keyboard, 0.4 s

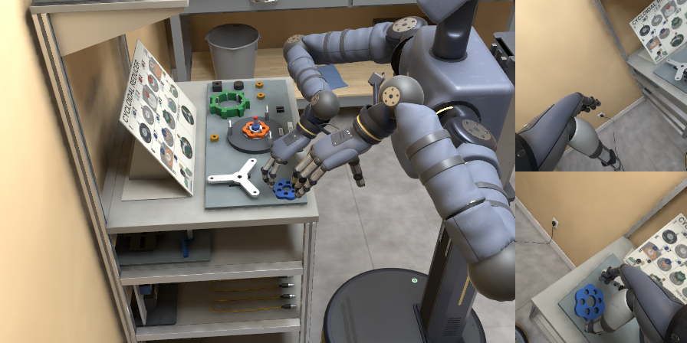R 57 992 1145, 0 100 1, -94 0 -34, 81, tips 15 -1 125, 24 94 126, 6 95 125, -10 41 66, -22 39 60. L 120 718 813, 0 100 0, 100 0 3, 96, tips 15 12 123, 21 -106 124, 4 -106 125, -13 -107 122, -28 -104 102. Base. Camera 1053, -1 65 76, 100 2 0

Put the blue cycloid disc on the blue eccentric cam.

R> f11 s1
